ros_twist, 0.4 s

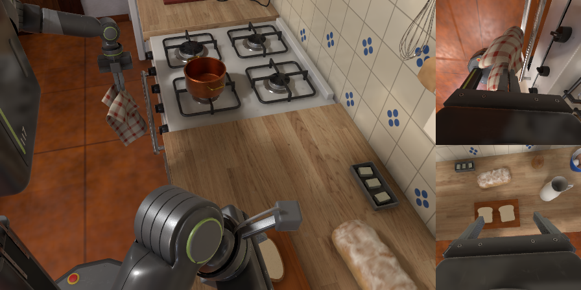R 477 -375 1276, 53 0 -85, 0 -100 0, 110. L 265 540 923, -1 -18 -98, 100 0 -1, 2. Camera 361 -558 1766, 15 65 -74, 97 -23 0

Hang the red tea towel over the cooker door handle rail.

right_twist: {linear: {x: -0.001, y: 0.000, z: 0.000}, angular: {x: 0.00, y: 0.00, z: 0.00}}
right_gripper: {position: 0.110}
left_twist: {linear: {x: 0.091, y: 0.010, z: 0.001}, angular: {x: 0.01, y: 0.19, z: 0.00}}
left_gripper: {position: 0.004}
